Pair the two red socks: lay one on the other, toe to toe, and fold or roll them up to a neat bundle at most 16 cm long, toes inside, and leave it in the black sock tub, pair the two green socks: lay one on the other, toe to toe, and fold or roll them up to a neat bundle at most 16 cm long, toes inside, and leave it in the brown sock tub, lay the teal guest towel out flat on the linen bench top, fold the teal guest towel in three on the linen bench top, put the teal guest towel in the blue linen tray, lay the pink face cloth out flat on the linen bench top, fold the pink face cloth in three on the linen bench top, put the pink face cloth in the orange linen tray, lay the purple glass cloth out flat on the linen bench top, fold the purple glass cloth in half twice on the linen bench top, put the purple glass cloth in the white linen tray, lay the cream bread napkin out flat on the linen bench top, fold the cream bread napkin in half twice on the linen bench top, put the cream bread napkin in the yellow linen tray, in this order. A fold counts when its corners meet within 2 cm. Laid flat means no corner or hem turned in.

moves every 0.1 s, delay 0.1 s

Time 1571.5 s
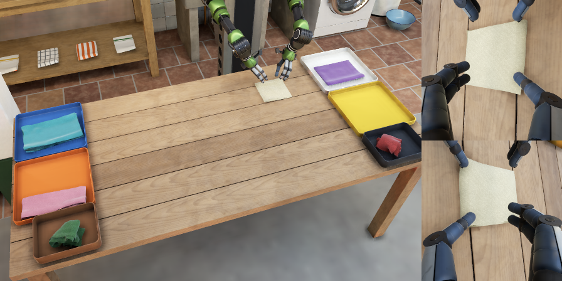C548 R558831662560576476525454415052t500465645i512534647m488534647e493750732 L584832669465579450480545587071t500545645i512457647m488456647e603751762

R488492494497500499500 L497499496502517489500
R486493493497500499500 L496500496502517488500
R484495493497500499500 L496500495502517488500
R482495492496500499500 L495500495501517488500
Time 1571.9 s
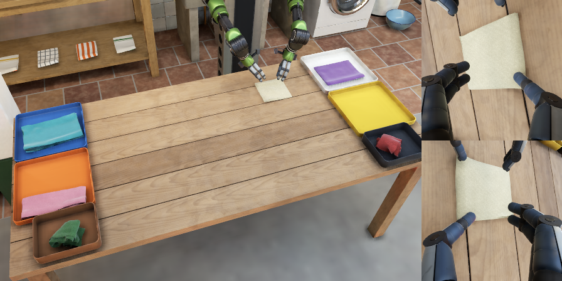C548 R555828660561575474524451416052t500465645i512534647m488534647e493750734 L584832667466584458502545589071t500545645i512456647m488456647e604751757

R481496491496500499500 L495499494501517489500
R480496490496500499500 L495499494501518489500
R479497490497500499500 L495500494502517489500
R478496490497500499500 L495500494502517488500
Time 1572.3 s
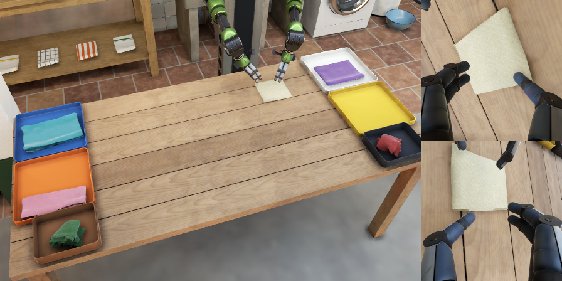C548 R549827656562573471524447418052t500465645i512534647m488534647e494750736 L582833665470589466525542587071t500545645i512456647m488456647e603751751

R478496490497500499500 L494500494502517488500
R478496490496500499500 L494500494501517488500
R477496490 L494500494501518489500
R477495491496500500500 L494501495502517489500
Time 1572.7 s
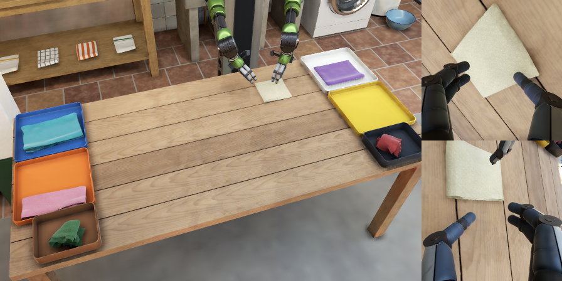C548 R542826653563571469523444420052t500465645i512534647m488534647e496750737 L581833663476593473546535581071t500545645i512456647m488456647e602750745

R477494491493497504500 L494501495504514490500
R478494492489495507500 L494502494506510490500
R476494492486493510500 L493504494507507491500
R475494493485492511500 L493506494508505491500
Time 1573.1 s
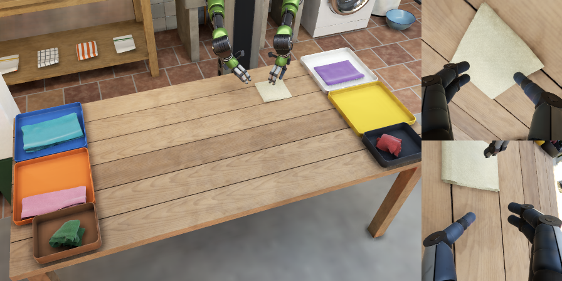C548 R535824649562570466527440425052t500465645i512534647m488534647e497749737 L579834661483597480563526573071t500545645i512456647m488456647e599749739

R473494493485491511500 L493507494509505492500
R473494493485491511500 L493508493509505492500
R473495493486492511500 L493508494508505492500
R475496494487493510500 L493508494507504493500
